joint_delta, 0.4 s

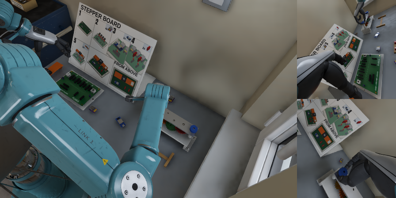R joints -37 54 25 114 54 -47 5, 334 -466 120, 0 0 -100, 100 4 0, 13, tips 16 27 125, 15 66 125, 7 44 70. L joints 39 20 -59 119 33 -80 18, 367 -15 180, 0 0 -100, -59 80 0, 96, tips 15 12 123, 21 -106 124, 4 -106 125. Torso joints 405. Base. Camera -119 -539 786, 57 12 -81, 31 -95 7

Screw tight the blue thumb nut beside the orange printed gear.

R501499498500499500501504t488498500i511502500m500500499 B500500500
